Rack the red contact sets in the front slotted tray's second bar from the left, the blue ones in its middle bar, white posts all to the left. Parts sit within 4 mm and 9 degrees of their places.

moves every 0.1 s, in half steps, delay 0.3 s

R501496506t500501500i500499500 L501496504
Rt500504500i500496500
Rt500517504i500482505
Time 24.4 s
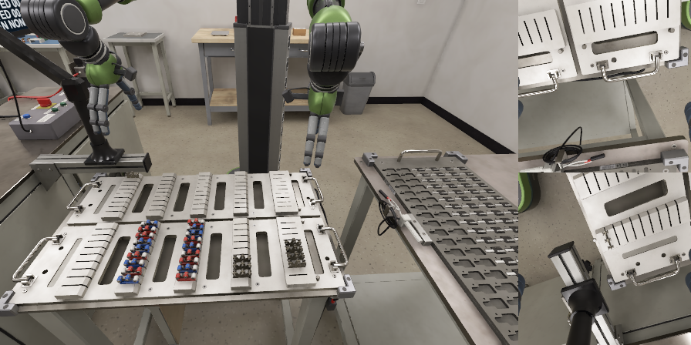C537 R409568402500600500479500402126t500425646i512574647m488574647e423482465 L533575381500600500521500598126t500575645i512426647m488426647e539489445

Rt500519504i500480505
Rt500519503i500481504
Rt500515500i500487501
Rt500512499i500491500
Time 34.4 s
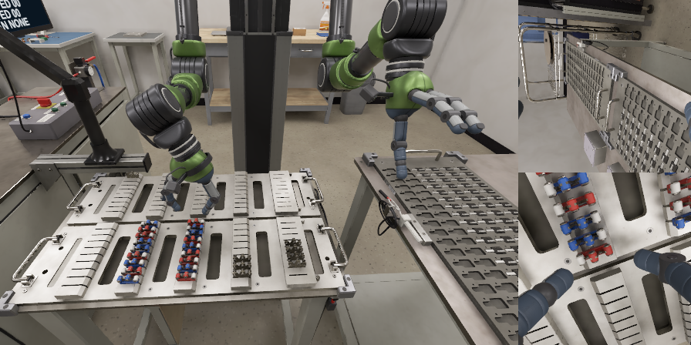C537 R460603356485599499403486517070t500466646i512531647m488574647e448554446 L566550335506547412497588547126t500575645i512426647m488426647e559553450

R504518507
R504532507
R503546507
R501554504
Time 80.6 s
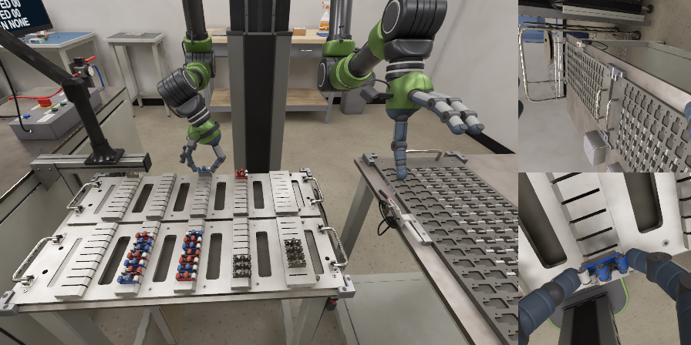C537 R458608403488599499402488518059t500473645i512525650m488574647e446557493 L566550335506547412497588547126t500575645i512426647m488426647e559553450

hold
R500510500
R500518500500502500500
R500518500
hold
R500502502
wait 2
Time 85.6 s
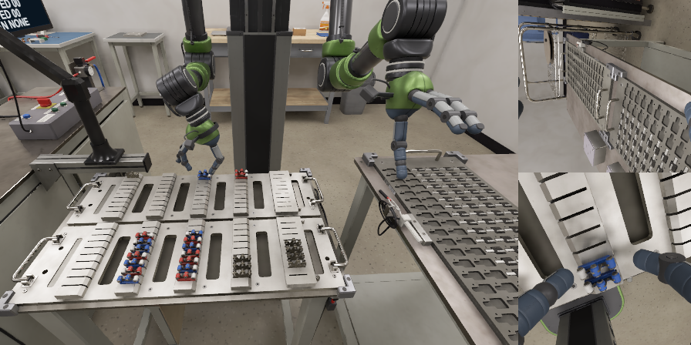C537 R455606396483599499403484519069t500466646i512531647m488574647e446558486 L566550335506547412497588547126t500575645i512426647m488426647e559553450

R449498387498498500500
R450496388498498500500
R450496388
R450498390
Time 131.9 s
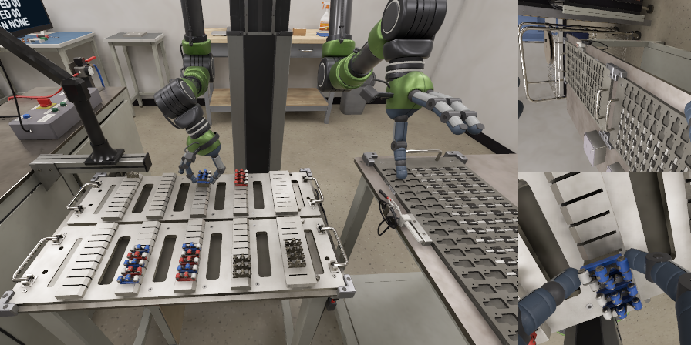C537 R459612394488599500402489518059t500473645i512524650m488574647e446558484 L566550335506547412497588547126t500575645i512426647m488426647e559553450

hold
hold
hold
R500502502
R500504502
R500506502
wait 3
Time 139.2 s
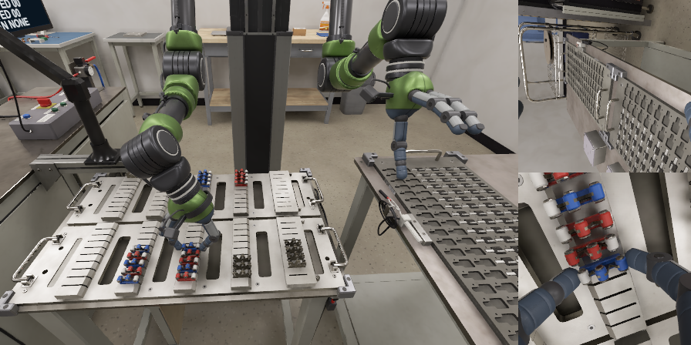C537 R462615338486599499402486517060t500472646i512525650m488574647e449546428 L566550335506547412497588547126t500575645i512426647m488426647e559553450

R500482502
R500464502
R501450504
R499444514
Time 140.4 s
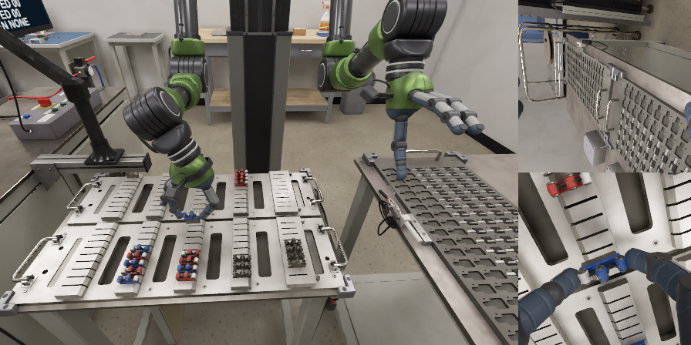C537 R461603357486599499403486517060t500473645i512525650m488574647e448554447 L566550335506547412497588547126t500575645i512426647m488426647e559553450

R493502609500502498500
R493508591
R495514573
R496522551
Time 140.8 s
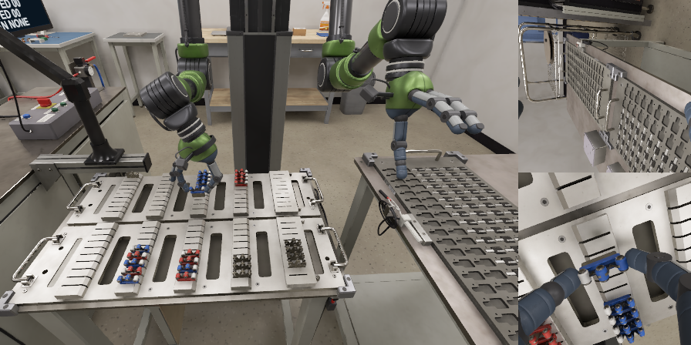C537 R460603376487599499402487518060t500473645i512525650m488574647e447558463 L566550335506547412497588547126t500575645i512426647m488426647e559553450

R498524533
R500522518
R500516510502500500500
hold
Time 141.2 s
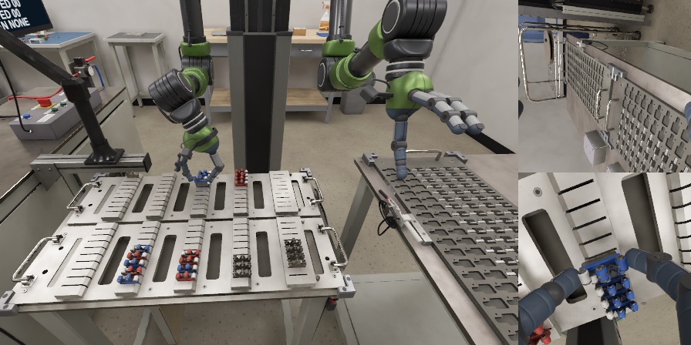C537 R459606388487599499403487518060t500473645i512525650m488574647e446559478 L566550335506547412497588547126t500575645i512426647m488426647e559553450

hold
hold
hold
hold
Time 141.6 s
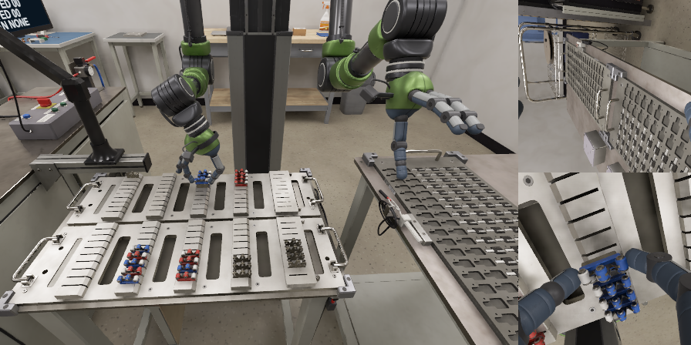C537 R459608390487599500403487518060t500473645i512525650m488574647e446559479 L566550335506547412497588547126t500575645i512426647m488426647e559553450

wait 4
R500510500
R500518498500498500500
R500518498
hold
hold
hold
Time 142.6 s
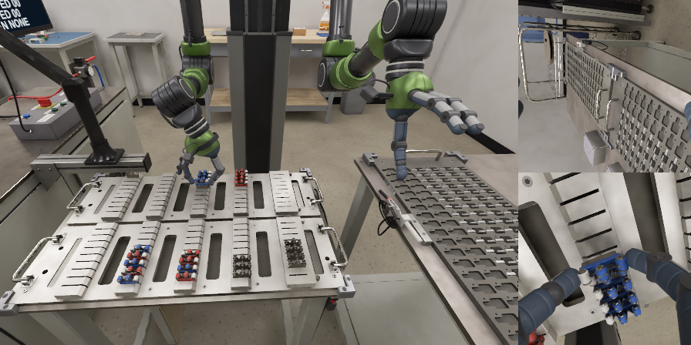C537 R459610389487599500402487518060t500473645i512525650m488574647e446559479 L566550335506547412497588547126t500575645i512426647m488426647e559553450

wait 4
R498498501502500500500
hold
hold
hold
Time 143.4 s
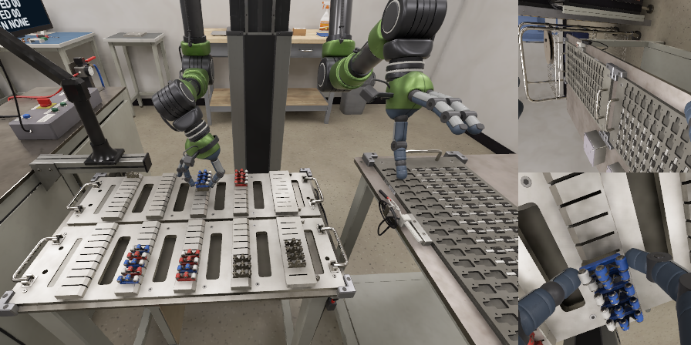C537 R459611389487599500402487517060t500473645i512525650m488574647e446559478 L566550335506547412497588547126t500575645i512426647m488426647e559553450

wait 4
R500502502
R500506502
hold
hold
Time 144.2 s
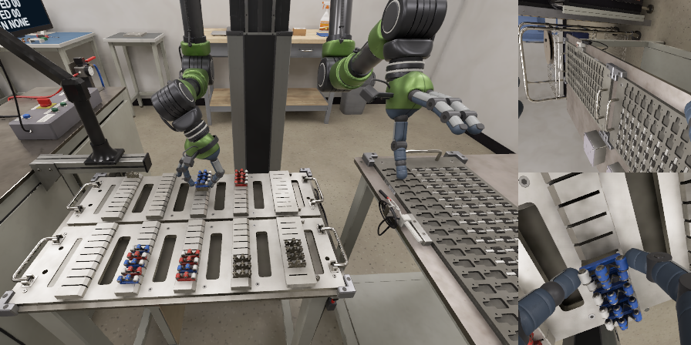C537 R459611389487599501402487517060t500473645i512525650m488574647e446559478 L566550335506547412497588547126t500575645i512426647m488426647e559553450

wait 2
R500504502
R500510502500500502500
R501514502
R502514500500502502500
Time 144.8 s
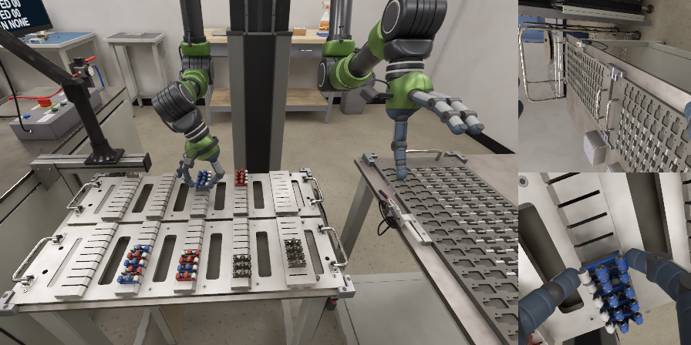C537 R459612389487599501402487517060t500473645i512525650m488574647e446559478 L566550335506547412497588547126t500575645i512426647m488426647e559553450

R502510500500502502500
R500506502
R500502502
hold
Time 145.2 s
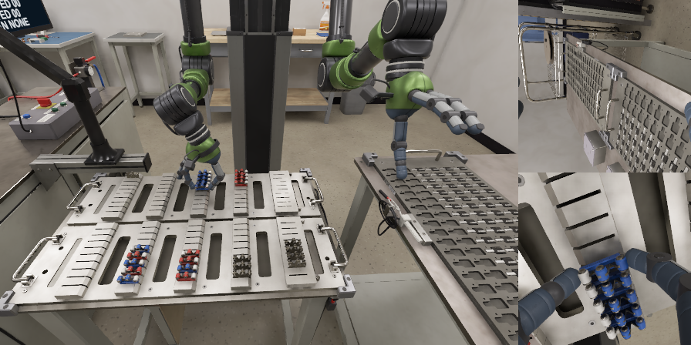C537 R459614389485599501403486518060t500473645i512525650m488574647e446559478 L566550335506547412497588547126t500575645i512426647m488426647e559553450

hold
Rt500492500i500505500
Ri500506500
Rt500492500i500506500
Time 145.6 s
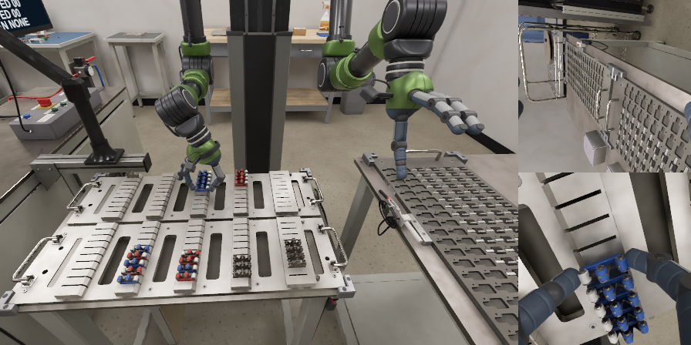C537 R459615389485599501403485518060t500473645i512525650m488574647e446559478 L566550335506547412497588547126t500575645i512426647m488426647e559553450

Rt500497500i500503499
Rt500500501i500503499
Rt500502500i500503499
Ri500503499
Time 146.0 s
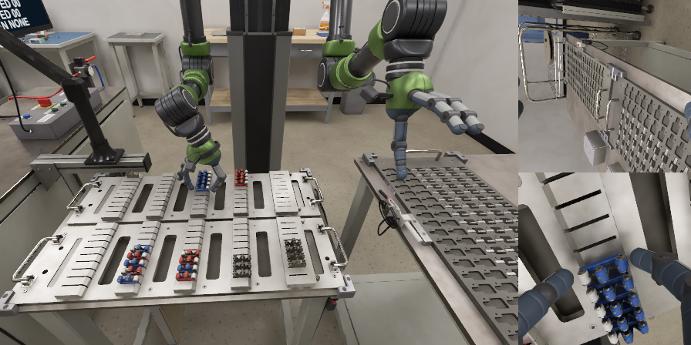C537 R459615389485599501403485518070t500465645i512530650m488574647e446559478 L566550335506547412497588547126t500575645i512426647m488426647e559553450

hold
Ri500500499
Ri500499499
Ri500499499
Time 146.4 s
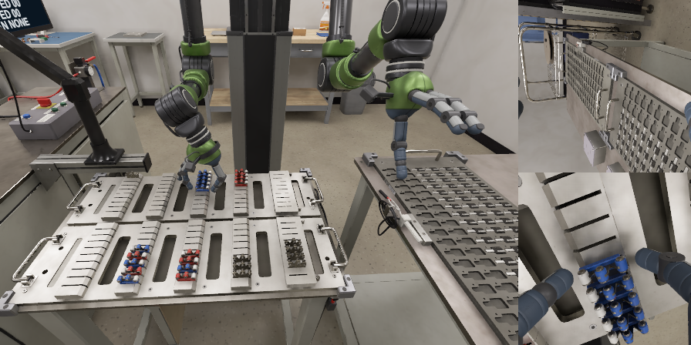C537 R459615389485599501403485518070t500466645i512532647m488574647e446559478 L566550335506547412497588547126t500575645i512426647m488426647e559553450

Ri500499499
Ri500499499
hold
R500492502
R500484502
R500468502
R500456502500498500500
R499450498497490503500
R496454491494478509500
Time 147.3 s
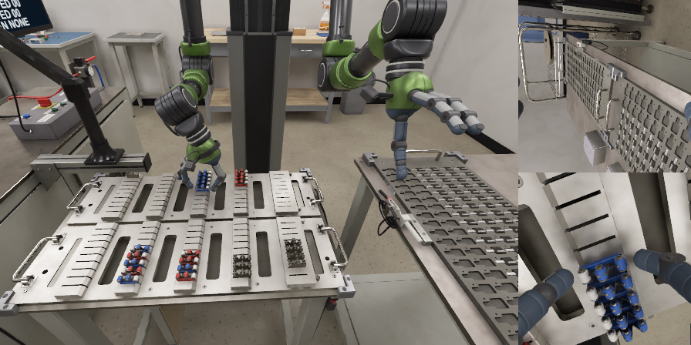C537 R459614389485599501403485518069t500466645i512531647m488574647e446559478 L566550335506547412497588547126t500575645i512426647m488426647e559553450

R489470479487454520500
R481484467481430528500
R475494457480410534500
R471498450481398537500
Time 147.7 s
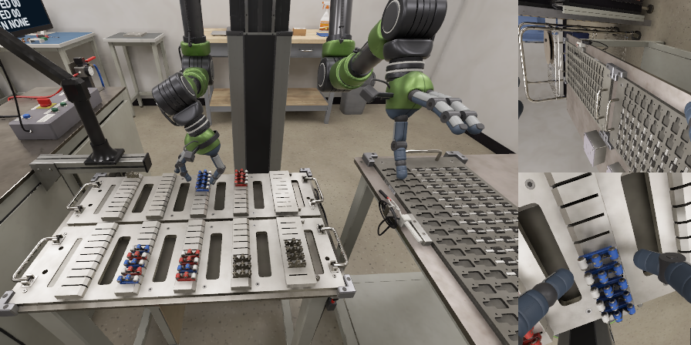C537 R458606388482598497402482511069t500466645i512531647m488574647e446559477 L566550335506547412497588547126t500575645i512426647m488426647e559553450

R470498446483394535500
R468500443488396534500
R467498439491398531500
R467498439496402528500
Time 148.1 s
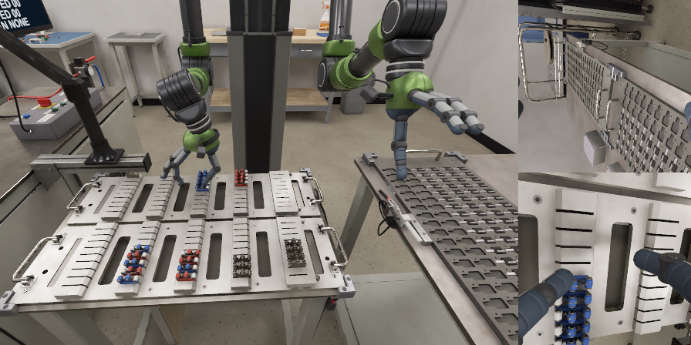C537 R454605380471592473415462464069t500466645i512531647m488574647e447559473 L566550335506547412497588547126t500575645i512426647m488426647e559553450

R467498439498404526500
R468498437500406525500
R468498437503406523500
R468498437505404522500
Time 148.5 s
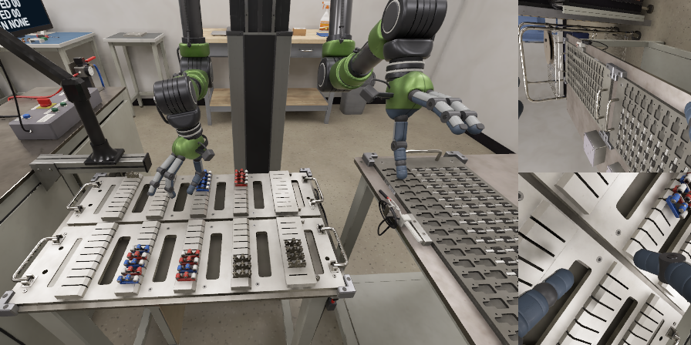C537 R449604370476585454452448429069t500466645i512531647m488574647e447559469 L566550335506547412497588547126t500575645i512426647m488426647e559553450

R468496435507404522500
R469496433511402523500
R470496433515400524500
R472496434521398525500
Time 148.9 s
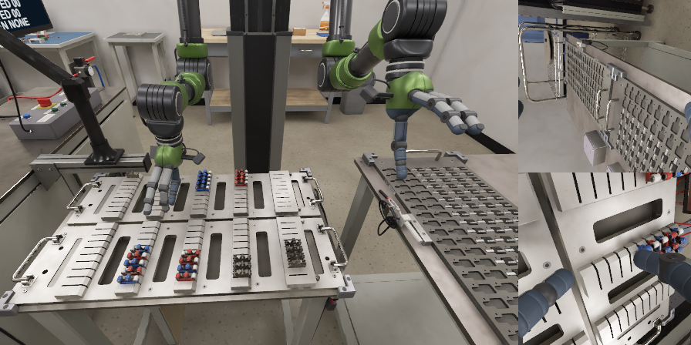C537 R443604357497584446511447416069t500466645i512531647m488574647e446557457 L566550335506547412497588547126t500575645i512426647m488426647e559553450

R474496434528396527500
R476496435535398527500
R481498442540408524500
R485502451541420520500
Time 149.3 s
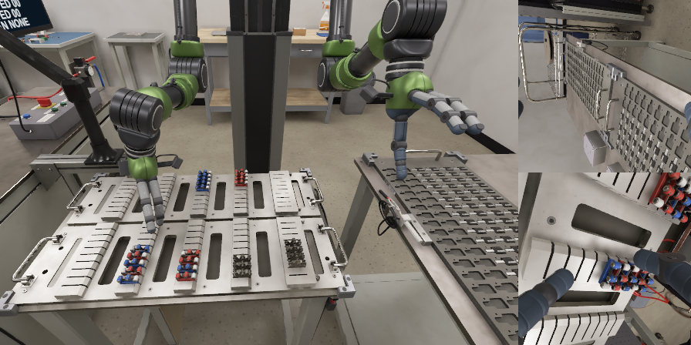C537 R438604345514590458564459435069t500466645i512531647m488574647e445552441 L566550335506547412497588547126t500575645i512426647m488426647e559553450

R490514465536442515500
R493526478526460510500
R498540491515480506500
R500546498
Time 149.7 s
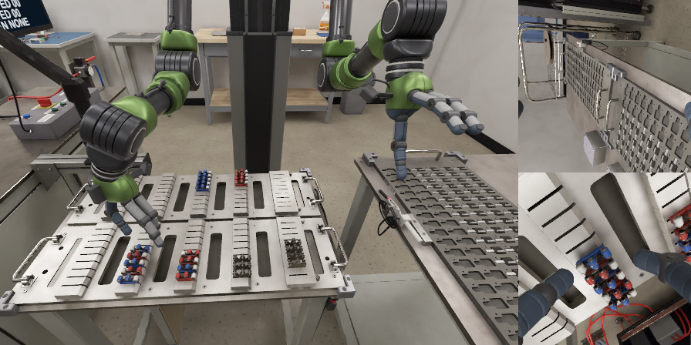C537 R434605336517598489594481472069t500466645i512531647m488574647e445542421 L566550335506547412497588547126t500575645i512426647m488426647e559553450

R501542502
R500530502
hold
R500506502500500500500
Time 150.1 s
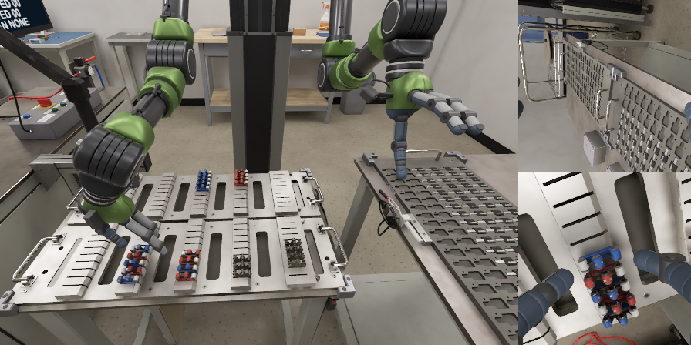C537 R434612334514599501598486483069t500466645i512531647m488574647e445537415 L566550335506547412497588547126t500575645i512426647m488426647e559553450

hold
hold
hold
Rt500507500i500494500
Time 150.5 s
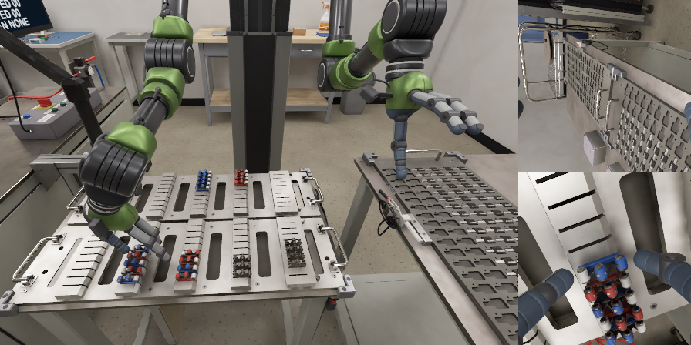C537 R434615334514599501598486483069t500466645i512531647m488574647e445537414 L566550335506547412497588547126t500575645i512426647m488426647e559553450

Ri500497501
Rt500505500i500497501
Ri500497501
hold
Ri500497501
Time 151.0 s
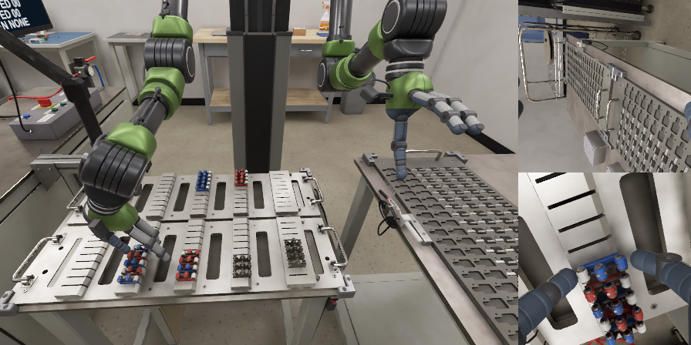C537 R434615333514599501598486483063t500471645i512528647m488574647e445537414 L566550335506547412497588547126t500575645i512426647m488426647e559553450

Ri500497501
Rt500501500i500497501
Ri500497501
Rt500502500i500496500
Ri500495500
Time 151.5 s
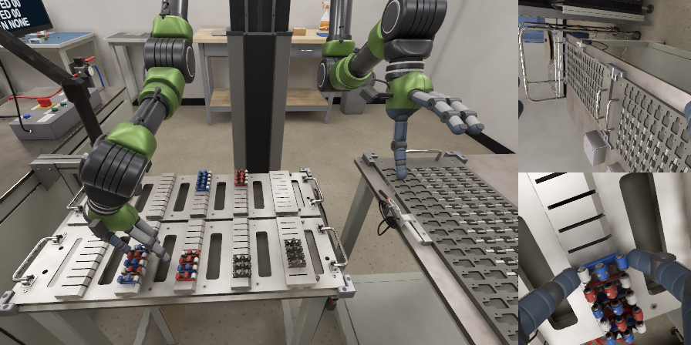C537 R434615334514599501598486483060t500472645i512525650m488574647e445537414 L566550335506547412497588547126t500575645i512426647m488426647e559553450

Rt500503500
hold
R499496504
R499488504
R499478504
R501458502
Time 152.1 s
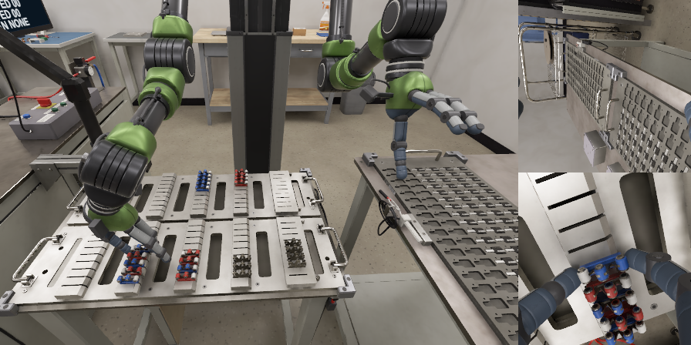C537 R434615334514599501598486483059t500473646i512524650m488574647e445537414 L566550335506547412497588547126t500575645i512426647m488426647e559553450

R501444502498502500500
R503436507490510498500
R504442517481522493500
R508460535466546488500
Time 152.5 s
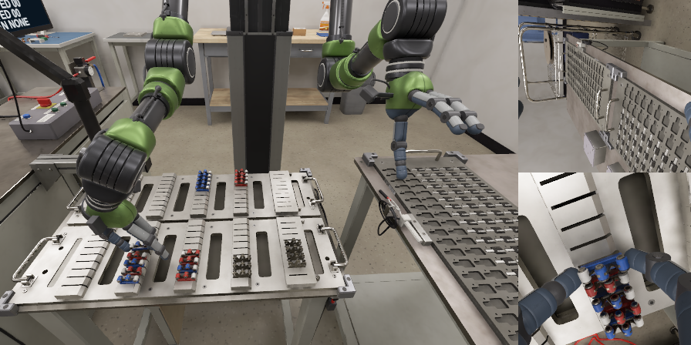C537 R433612334514599501598486483059t500473646i512524650m488574647e445538415 L566550335506547412497588547126t500575645i512426647m488426647e559553450

R515476549457570482500
R521490560454592477500
R525496568459604472500
R529500570466608469500
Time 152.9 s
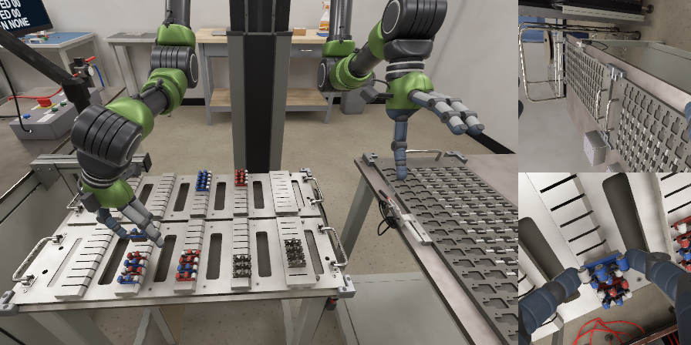C537 R434602336517597485593479469059t500473646i512524650m488574647e445547429 L566550335506547412497588547126t500575645i512426647m488426647e559553450

R529502570474608469500
R531502571482606471500
R531502569487604470500
R533502569492600471500
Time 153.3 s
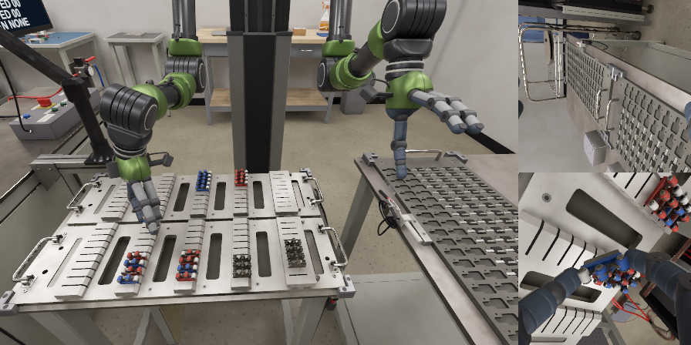C537 R439601347512587452555454430059t500473646i512524650m488574647e446555449 L566550335506547412497588547126t500575645i512426647m488426647e559553450

R533502567496600472500
R536500566501600471500
R534500564503600470500
R534500564505602468500
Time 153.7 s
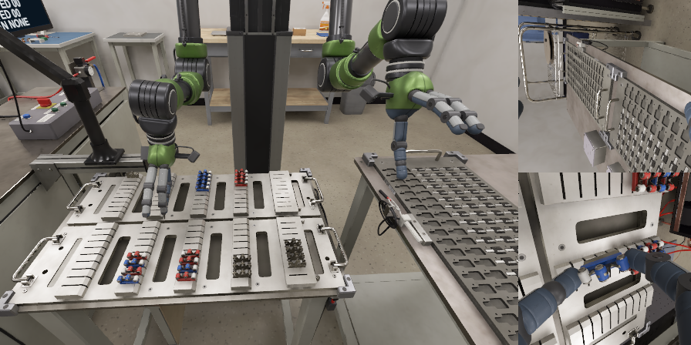C537 R444601358493582444497443418059t500473646i512524650m488574647e447558462 L566550335506547412497588547126t500575645i512426647m488426647e559553450

R534500564510604467500
R535498562515606464500
R533498559517606461500
R531498552519600461500
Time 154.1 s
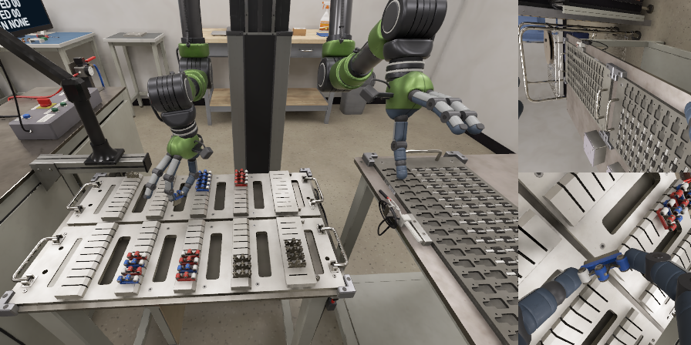C537 R450602369476586455442450436059t500473646i512524650m488574647e447559469 L566550335506547412497588547126t500575645i512426647m488426647e559553450

R526500547521592464500
R522508538522576468500
R517516531519562474500
R511526521515544481500
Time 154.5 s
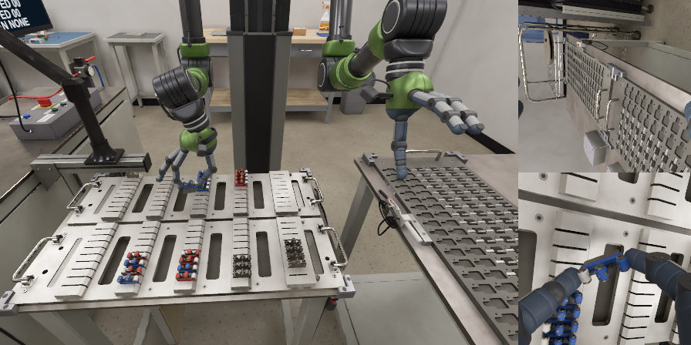C537 R456602379475595480406472481059t500473646i512524650m488574647e447559472 L566550335506547412497588547126t500575645i512426647m488426647e559553450

R507530514510530486500
R502528509
R501520506501506496500
hold
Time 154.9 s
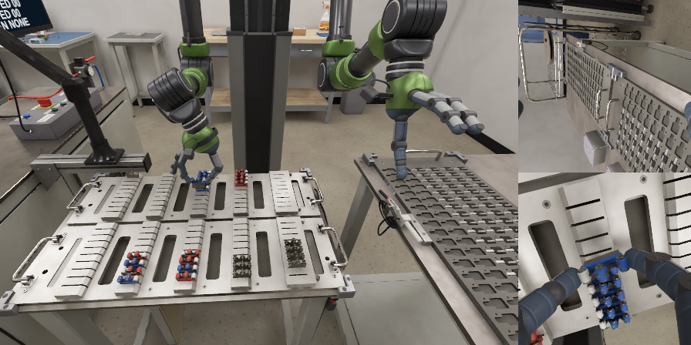C537 R459605384486599498402486513059t500473646i512524650m488574647e447559474 L566550335506547412497588547126t500575645i512426647m488426647e559553450

R500504502
hold
hold
hold
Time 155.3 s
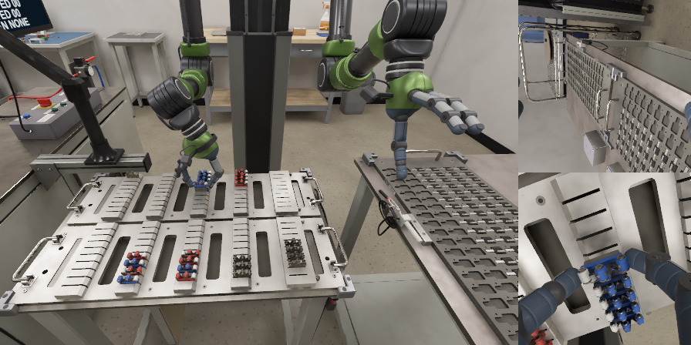C537 R460608385489599499402489518059t500473646i512524650m488574647e446559475 L566550335506547412497588547126t500575645i512426647m488426647e559553450

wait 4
R502510500501502502500
R504520501501504502500
R504518501
R501510502
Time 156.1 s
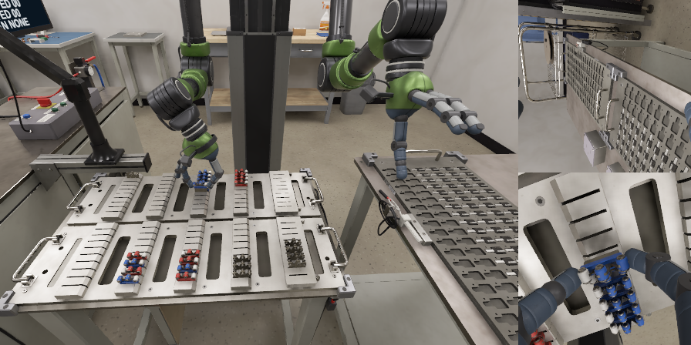C537 R459609385489599499402489518059t500473646i512524650m488574647e446559475 L566550335506547412497588547126t500575645i512426647m488426647e559553450

hold
hold
hold
R500498502
